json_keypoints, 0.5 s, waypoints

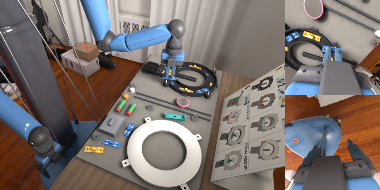R 136 -214 553, 0 0 -100, 0 -100 0, 94. L 446 299 842, 2 -1 -100, -96 -27 -1, 13. Base. Camera 658 -408 1393, -32 65 -69, 88 47 3
{"right": {"points": [136.1, -213.9, 673.4, 136.1, -156.8, 553.5, 136.1, -270.8, 553.4]}, "left": {"points": [443.8, 299.3, 961.6, 429.9, 294.2, 841.4, 461.4, 303.1, 841.8]}, "base": [0.0, 0.0, 0.000]}

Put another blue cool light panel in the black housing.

{"right": {"points": [136.3, -213.7, 673.5, 136.3, -156.7, 553.5, 136.2, -270.7, 553.5]}, "left": {"points": [443.6, 451.6, 955.0, 436.7, 444.9, 835.0, 451.2, 458.7, 835.0]}, "base": [0.0, 0.1, 0.000]}
